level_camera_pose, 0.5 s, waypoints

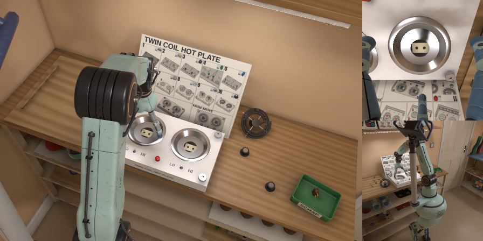R -87 913 682, 0 100 1, -64 -1 77, 142, tips 0 -88 143, 76 44 144, -76 43 144. Base. Camera 1030, 4 80 60, 100 -5 0
R478728420500600501436499577142t500500500i500500500m500500500 B500500500

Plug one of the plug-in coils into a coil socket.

R492725405499600508451493587142t500506503i494497503m506497503
